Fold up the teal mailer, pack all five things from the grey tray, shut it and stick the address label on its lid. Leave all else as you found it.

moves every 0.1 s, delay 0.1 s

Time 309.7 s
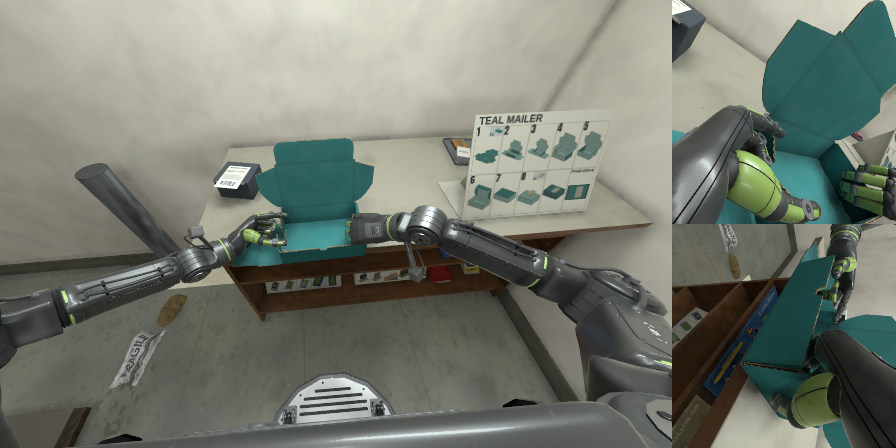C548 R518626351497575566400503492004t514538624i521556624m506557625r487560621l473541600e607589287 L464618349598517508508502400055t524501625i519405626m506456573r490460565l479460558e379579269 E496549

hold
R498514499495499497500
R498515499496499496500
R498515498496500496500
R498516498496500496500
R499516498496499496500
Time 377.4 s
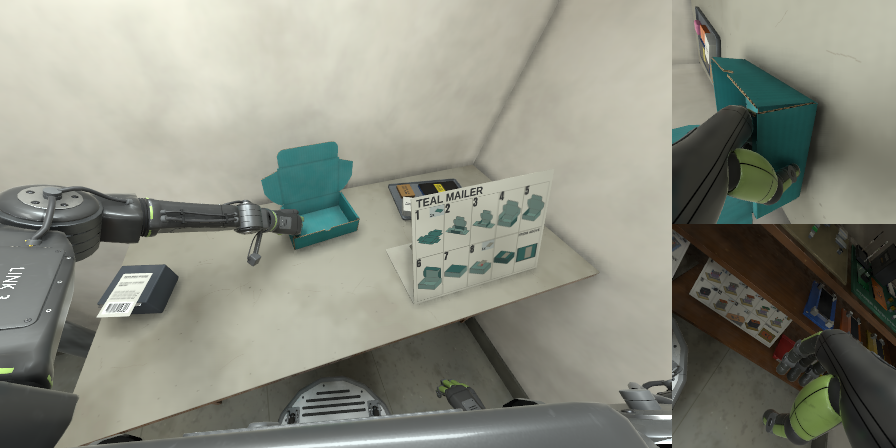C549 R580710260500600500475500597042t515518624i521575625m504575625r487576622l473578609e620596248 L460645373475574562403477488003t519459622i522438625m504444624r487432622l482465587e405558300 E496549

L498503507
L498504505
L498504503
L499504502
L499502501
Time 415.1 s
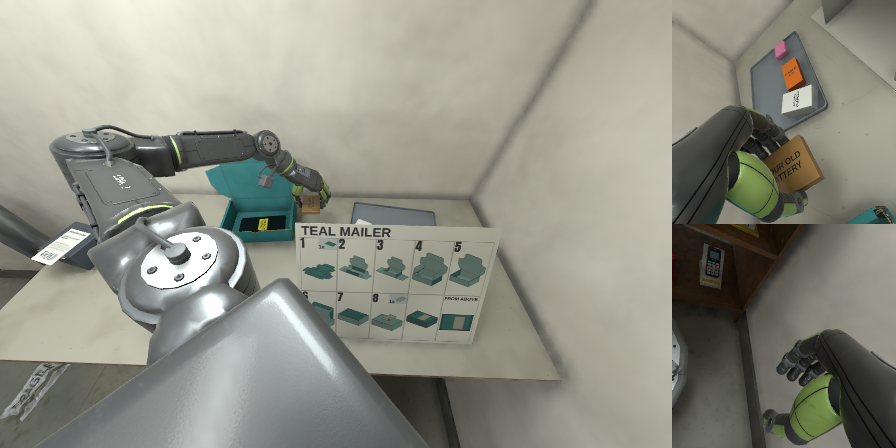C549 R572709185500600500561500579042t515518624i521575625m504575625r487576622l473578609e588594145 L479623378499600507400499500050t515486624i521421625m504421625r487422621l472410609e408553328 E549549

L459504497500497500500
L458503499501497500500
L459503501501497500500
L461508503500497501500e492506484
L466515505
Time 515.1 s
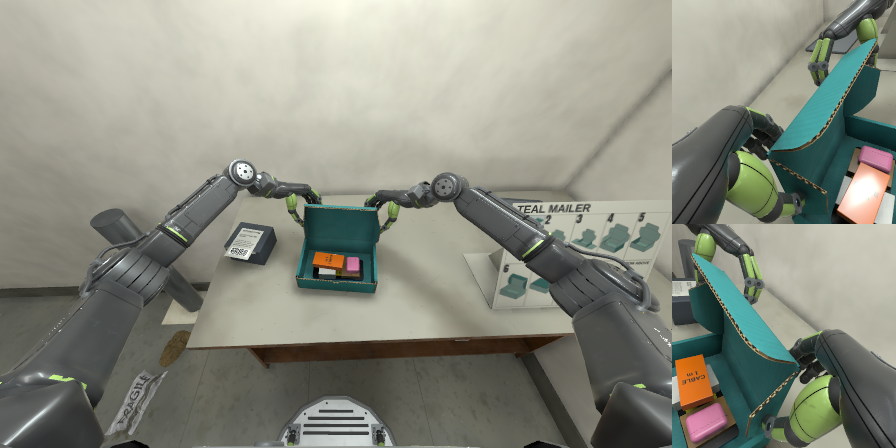C546 R528618367459590485444488582051t515513624i521579625m504579625r487579621l472581610e602583291 L482617372539589478430513429050t513487624i521421625m504422625r487421621l472419609e413586299 E500546

L503499498501500500500
Rt501504500 L502498498501500500500t505497500
Lt505496500
hold
Rt502503501 L501499499
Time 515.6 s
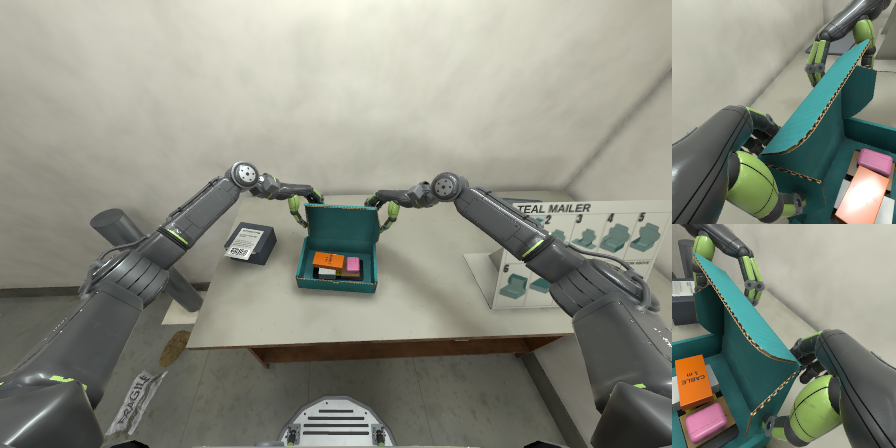C546 R528618367459590485443488582049t515515624i521579625m504579625r487579621l472581610e602583291 L484617371539590479430514430051t514487624i521421625m504422625r487421621l472419609e412586298 E500546

Lt504496500
hold
hold
Lt503496500
hold
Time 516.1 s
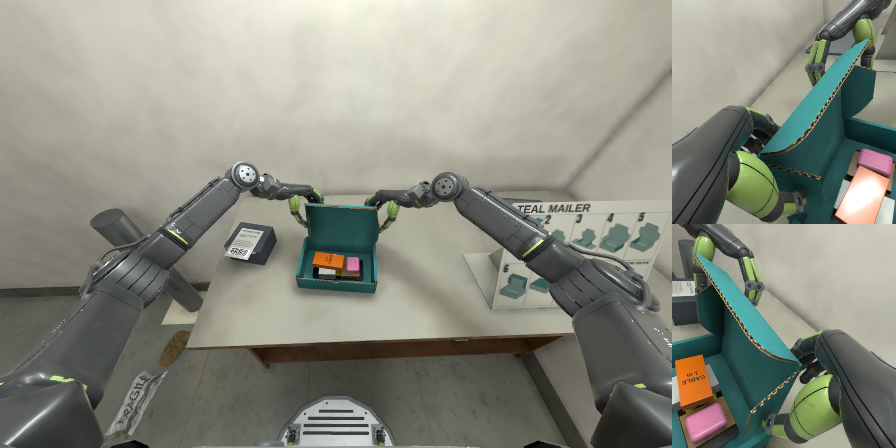C546 R528618367459590485444488582048t515516625i521579625m504579625r487579621l472581610e602583291 L484618371539590479431514429049t515486624i521421625m504422625r487421621l472419609e412586299 E500546

R497498499t501501499 L498498499
R493496499 L493497499500499500500
R492495497501499500500 L491498497
R495497494 L494499494501499499500
R498499491502500500500 L497500491502499499500
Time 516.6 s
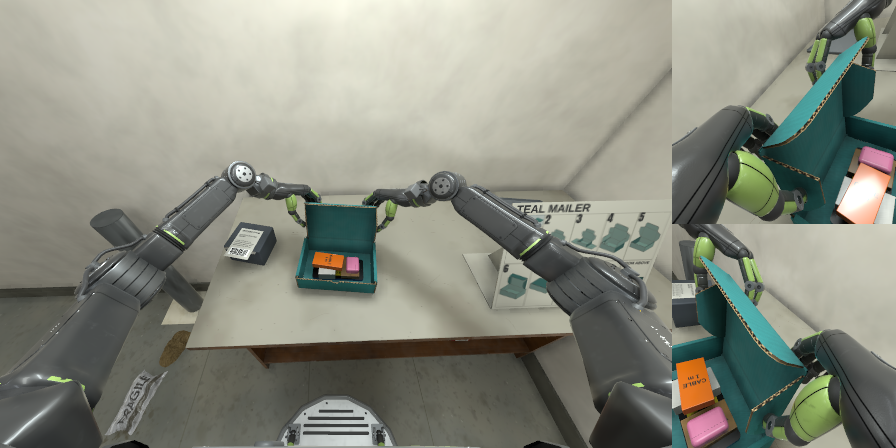C546 R526617367460590485443488581049t514515624i521579625m504579625r487579621l472581610e601582291 L481617371539590479431514429048t516484624i521421625m504422625r487421621l472419609e411586298 E500546

R499501488504501500500 L499500488504500500500e490502493
R498502487505500500500t503501500 L499501487505500500500t501499500
R498504487507500499500 L499502486507500499500t501500500
R497504487508500499500t503501500 L499503487508500499500
R498505487508500500500 L499504487508500499500
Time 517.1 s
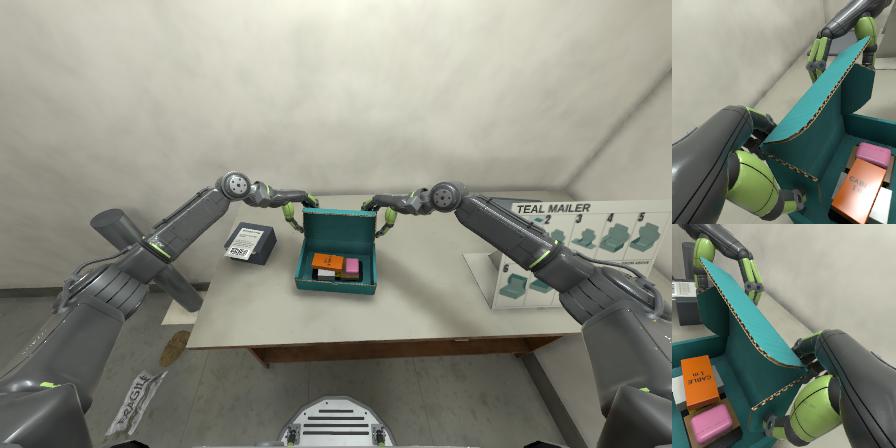C546 R525618362460591493443482580049t514515624i521579626m504579625r487579621l472581610e605584287 L480618366540591487432521430047t516483624i521421625m504422625r487421621l472419609e404589292 E500546

R499505487508500500500 L499505488508500499500t500501500
R499505488508500499500i500499500 L499505488508500499500
R498505490508500499500t502501501 L499505489508500500500
R497506491508500500500 L500505490508500500500
R497505491507500500500i500498500 L500505491507500499500
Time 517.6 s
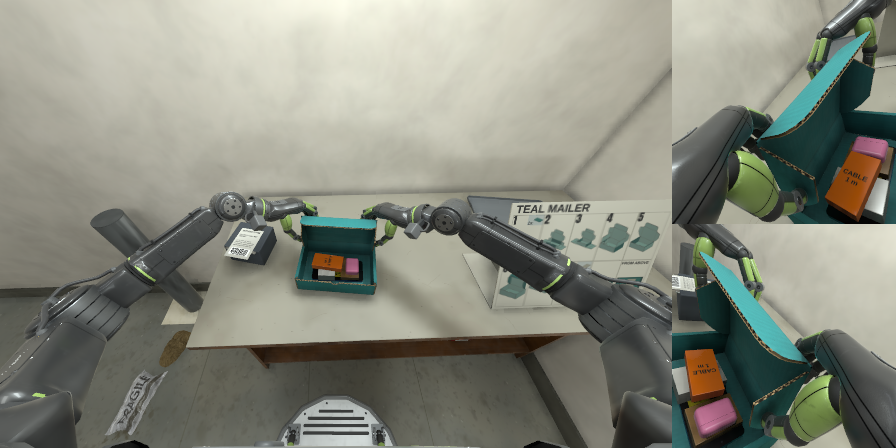C546 R525621357461592507443470576049t516515624i521580626m504579625r487579621l472581610e610586281 L480621361541591501432532434049t516485624i521421625m504422625r487421621l472419609e398593285 E500546

R498505492506500499500t501501500 L499505492506500499500i500501501
R499504493505500499500 L499504493505500499500
R499502495504500500500i500497500 L500502495504500500500i500502500
L501500497502500500500
Lt500499501i500502500
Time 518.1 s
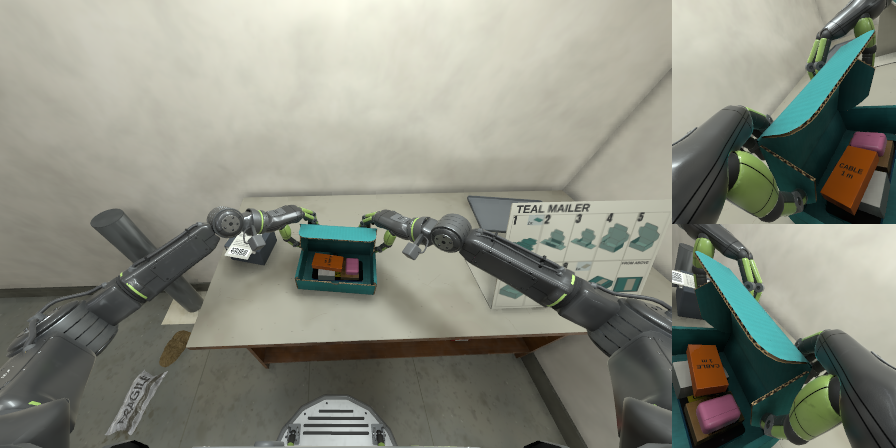C546 R524623354462591517442463573050t516514625i521580626m504579625r487579621l472581610e612588277 L480623358542590511432539438049t515485624i521420626m504422625r487421621l472419609e395595280 E500546

Rt501502500 Li500502500
Lt500499500
Ri500497499
R499500498501500500500 L500501498501500500500
R498501496502500500500t500502499 L499503496502500500500t501498500
R498503495503500500500 L498504494503500500500
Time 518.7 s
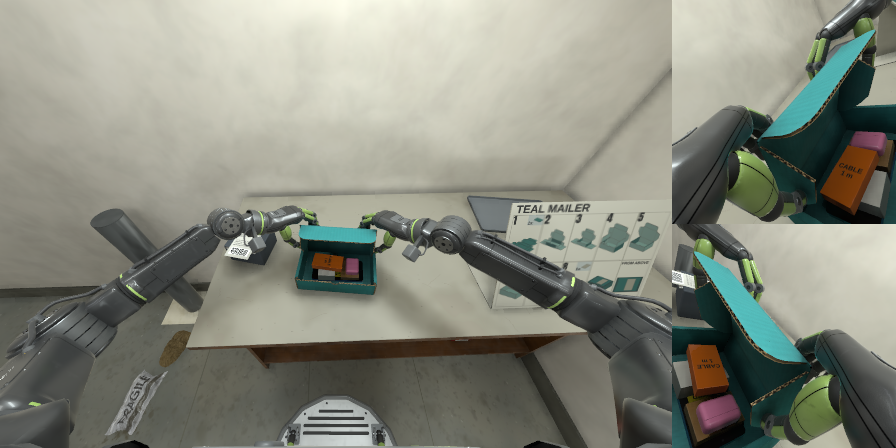C546 R524624354462591518442462572050t516514625i521578625m504579625r487579621l472581610e612589276 L480624357542590512432540438050t515486625i521421626m504422625r487421621l472419609e395596279 E500546

R498505493505500500500 L499506492505500499500
R499506493506500499500t501503500 L499507492506500499500
R499507493506500499500 L500507492506500500500
R499507494506500499500t501504500i500499501 L500507493506500500500
R499507494507500500500 L499507493507500500500i500503500
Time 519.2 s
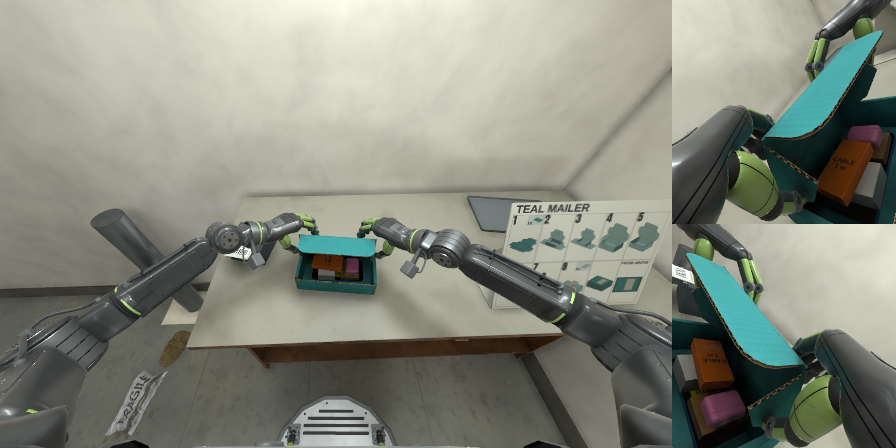C546 R524627351463589526442456568050t515514624i521578625m504579625r487579621l472581610e613592273 L479627355543588521433547443049t514485625i521421626m504422625r487421621l472419609e393598275 E500546

R499507494508500500500 L498507493507500500500
R498507493508500499500 L498507493508500499500t502499499
R498507493508500499500 L499507493508500499500
R499507494507500499500 L499507493507500500500i501504499
R499506495507500500500 L500506494507500500500t502499500
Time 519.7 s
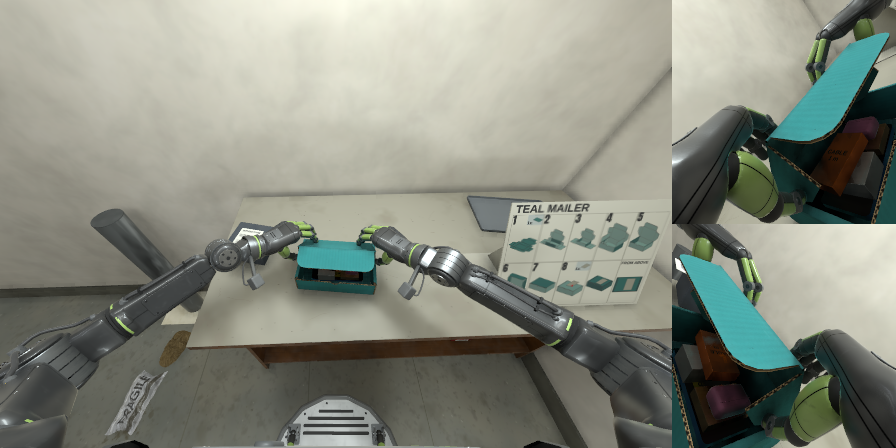C546 R523631349464585539441447561049t514515624i521579626m504579625r487579621l472581610e612598266 L479630352544584533433555450049t515485624i521420626m504422625r487421621l472419609e391601269 E500546

R499506495506500500500 L500506496506500500500e498501495
R500504496505500499500t502503501 L500505496505500499500
R499502497503500499500 L500503497
R499501498i500498499 L500501498501500500500i499504500
Rt503503500 L500501499
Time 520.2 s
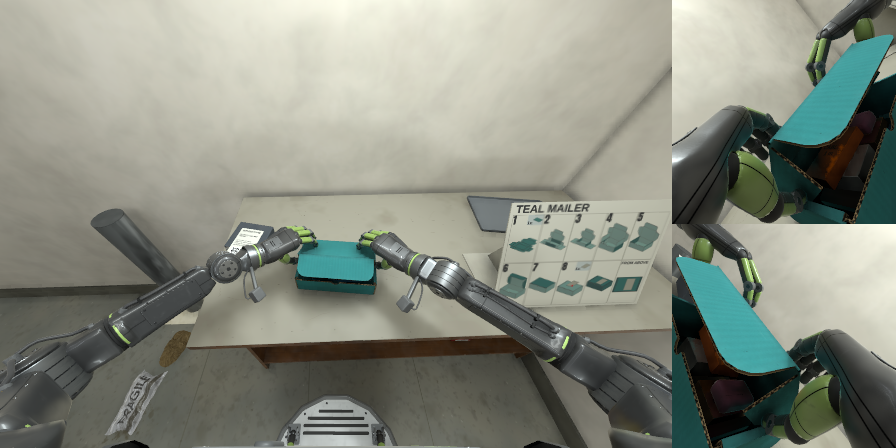C546 R523633348464581546441442556048t514516625i521579626m504579625r487579621l472581610e611603261 L479633351545580540434560455049t515485624i522421625m504422625r487421621l472419609e390602266 E500546

R500501499500500500500
L500501499500500500500t501499501
Rt502501500i500497500
Lt501500501
Rt502500499
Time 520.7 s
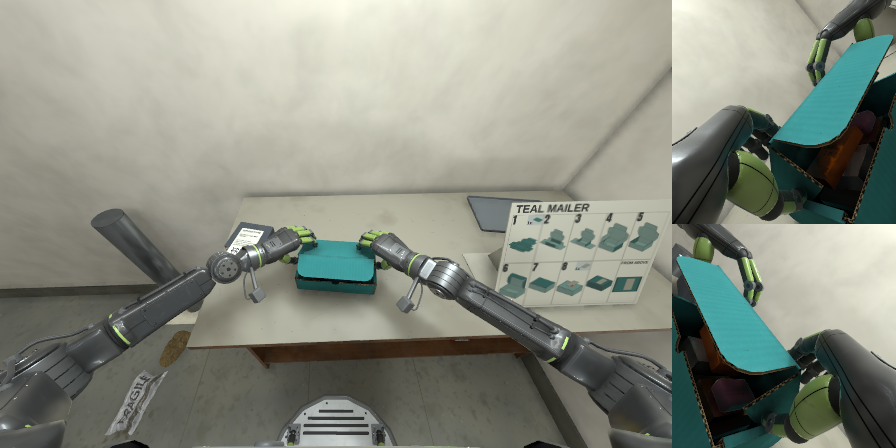C546 R523633348464581546441442556047t515517625i521580625m504579625r487579621l472581610e611603261 L479633351545580540434560455047t515484625i521421625m504422625r487421621l472419609e390602266 E500546

R502497500t502495499i500501500m500504500r500504500l500504500 Li500504500
R509492501t502493499i501502500 L499501500t501501500
R512487500500502501500t502493500 L498502499t501502500
R510484498499507504500t500496500i500502500
R508484496498511506500t499499500 L499503499t500503500i500505500
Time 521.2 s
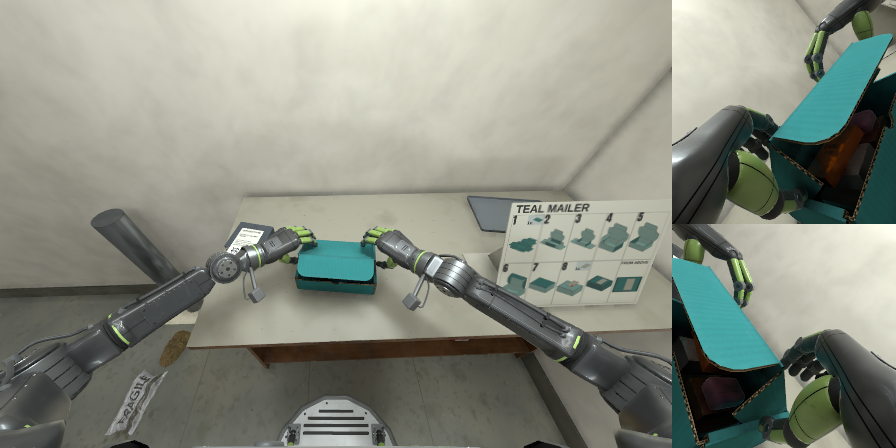C546 R527630348464581546443442558057t517510624i521581625m504583625r487583621l472585610e613601261 L478633351545580540434560455047t516483625i521420625m504422625r487421621l472419609e390602266 E500546

R505484496497513506500t498501500e489520481 L498504499
R504485496497514506500i500501500 Lt499504500
R505484495497514506500 Lt499505500i500506500
R506484494497514507500 Lt499506500i500507499
R504484495497514507500
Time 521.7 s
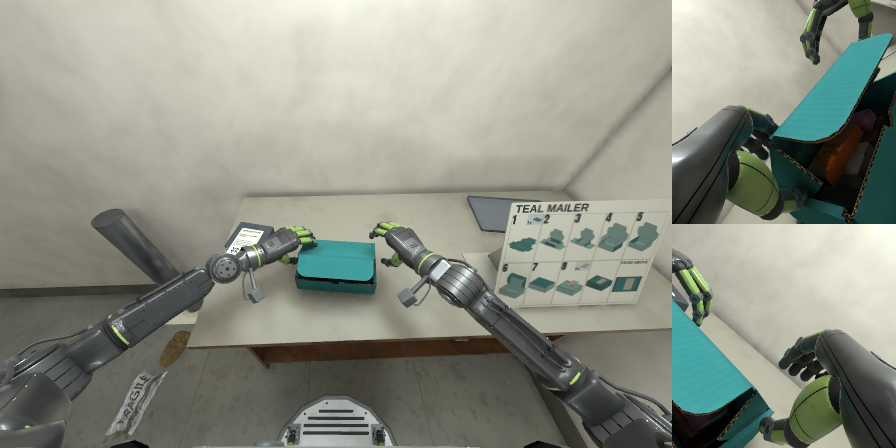C546 R530621346466580550466440573057t515510624i521583625m504583625r487583621l472585610e607611251 L478633351545580540434560455047t516482624i521420626m504422625r487421621l472419609e390602266 E500546

R500485495496514505500 Lt498507500i500507499
R494485493496514501500 L498503499
R487485491495513498500 Lt498507500
R481484489494512495500 Lt498508501i500507500
R477484488494512492500
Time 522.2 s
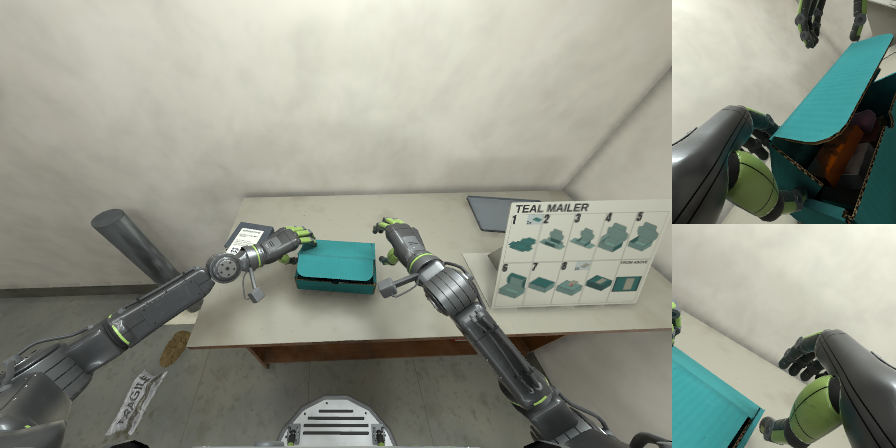C546 R528614342476583551489445583057t515510624i521583625m504583625r487583621l472585610e592622248 L478633351545580540434560455047t516483624i521421625m504422625r487421621l472419609e390602266 E500546

R477485488493512491500 Lt497508501
R475490489493511493500 Lt497509500
R470500492495508495500e465501524
R466507493496506496500e479495524 Lt496510500i499508499
R466509493497506497500e481493524 Lt496511500
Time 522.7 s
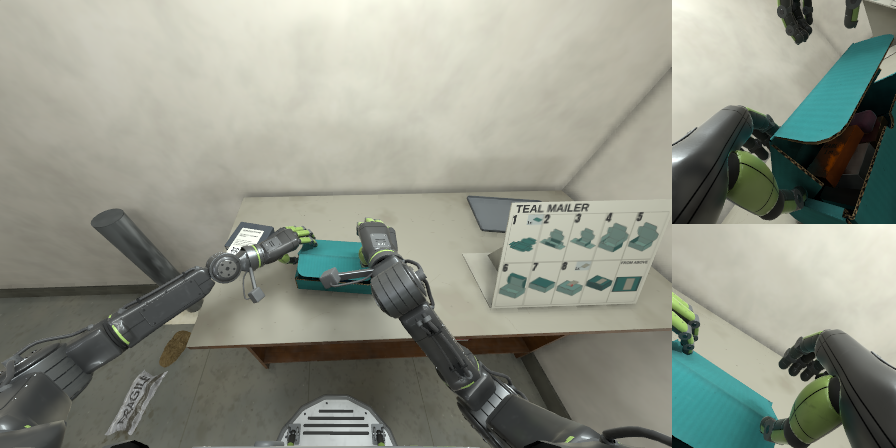C546 R515610337496589545500455589057t515510624i521583625m504583625r487583621l472585610e568627261 L478633351545579540434560455047t516483624i521421626m504422625r487421621l472419609e391602266 E500546

R467509493497506498500
R466509494497506498500e465498509 Lt496511500i500507499
R471510497497505498500
R486512501 L498504499t495512500
R498511503
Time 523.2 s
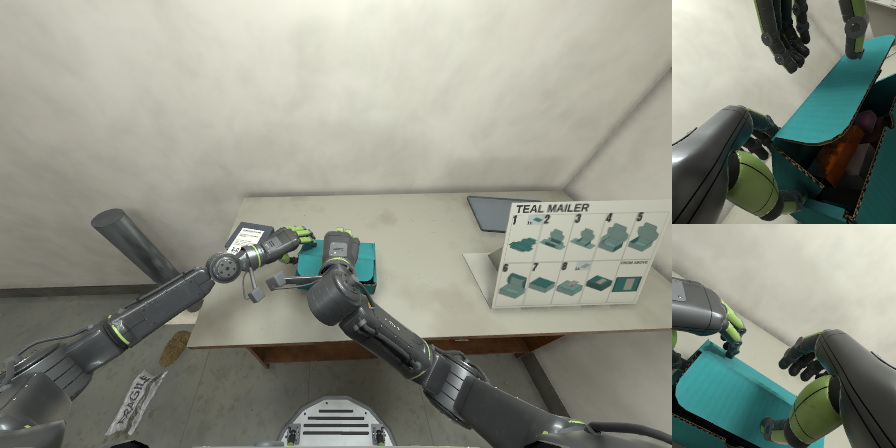C546 R499616335504592540508460591057t515510624i521583625m504583625r487583621l472585610e554625268 L478633351545579540434560455047t516484624i521423625m504422625r487421621l472419609e391602266 E500546

hold
Li501505499
Lt496512499
R500500499 Lt496513500
Li500504500
hold
Lt495513500
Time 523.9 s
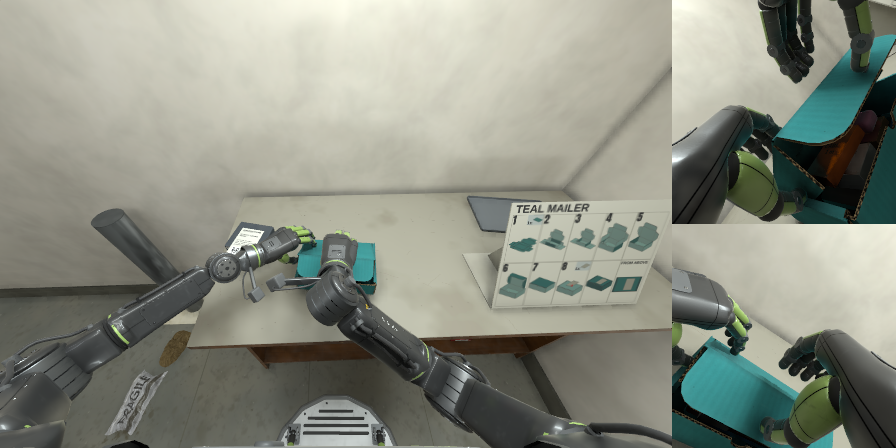C546 R499619335504592540508460591057t515510624i521583625m504583625r487583621l472585610e554626267 L478633351545580540434560455047t515484624i521423625m504422625r487421621l472419609e391602266 E500546

Li500503500
Lt495514500
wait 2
R501503500 Lt495515499i500502500
R501506502
R502507504499500500500
R502507505498500500500 Li500502500
R502507505498500500500t500501501 Lt495515499
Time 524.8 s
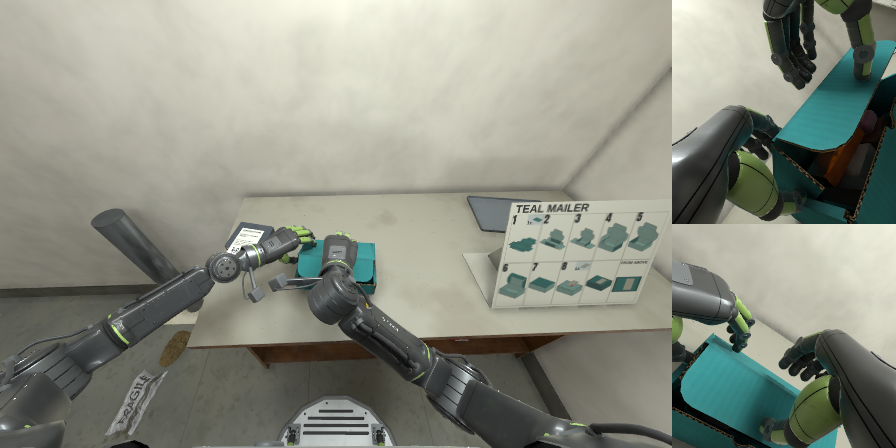C546 R499621337503592539508461592058t515510624i521583625m504583625r487583621l472585610e555626267 L478633351545579540434560455047t515484624i521423625m504422625r487421621l472419609e391602266 E500546

R501507505498500500500 Lt495516499i501501499
R501507506498500500500
R501507507498500501500 Lt499504501i500503500r500506500l500506500
R501506506498500501500t499502500 Lt501493500i499506500m500502500
R501506505498500500500 Lt501484498i499511499m500505500
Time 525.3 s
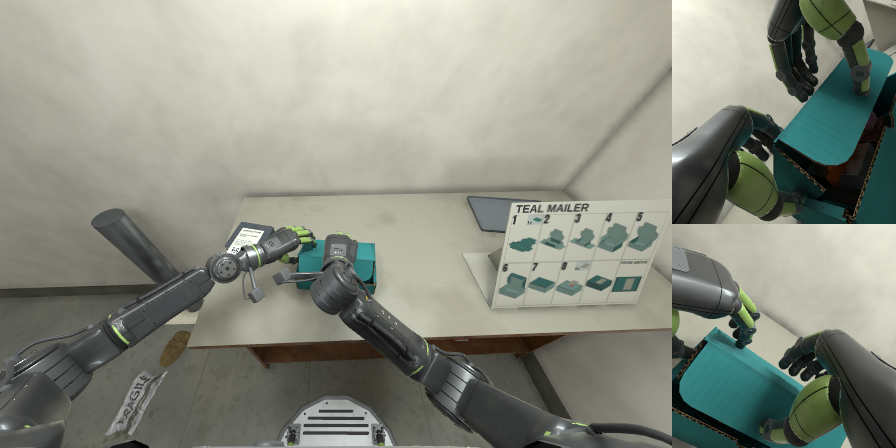C546 R500625340503594534508465594059t515509625i521583625m504583625r487583621l472585610e555626267 L478633351545580540434560455046t515483624i521423625m504422625r487424621l472422609e391602266 E500546

R501504504 Lt501485497i500512498
Rt500505500 Lt501492499i500511499m500504500r500502500l500502500
Lt501500500i500509499m500503500r500506500l500506500
R501499500t501507500 Lt501503501i500507500r500505500
R501499500t501508499 Lt501504501i500506500m499500500
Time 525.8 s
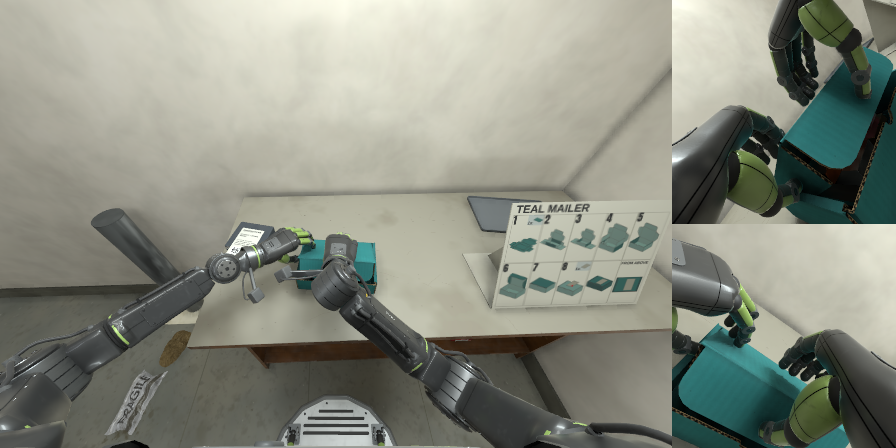C546 R500627341503594533508467594061t514507625i521583625m504583625r487583621l472585610e555626267 L478634351545580541434560455032t515474623i521426625m505428625r487431621l472428609e391602266 E500546

Rt501509499 Lt501504501i500505500
Lt501504500i500504499m500498500
Rt501509500 Lt501503500
Li500503499
Lt501503501
